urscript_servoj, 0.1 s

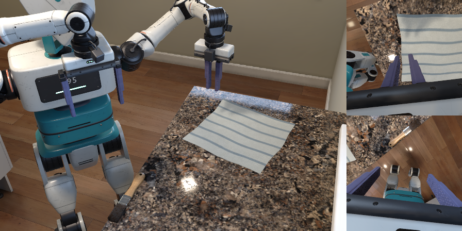R joints 144 0 -105 69 -35 98 -114, 370 43 1182, 0 0 -100, 0 -100 0, 128. L joints 49 119 -30 116 117 -101 -42, 246 483 1049, 1 0 -100, 79 61 0, 24. Torso joints 310. Camera 1274 -86 1803, -74 29 -60, 39 92 -4
servoj([2.5083, -0.0058, -1.8362, 1.1958, -0.6126, 1.7158, -1.9984]) # right
rq_move(0) # right
servoj([0.8600, 2.0771, -0.5173, 2.0304, 2.0482, -1.7627, -0.7408]) # left
rq_move(208) # left
set_torso([0.310])

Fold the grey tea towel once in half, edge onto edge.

servoj([0.9584, 2.1098, -0.6530, 2.0452, 2.0151, -1.7422, -0.9583]) # left
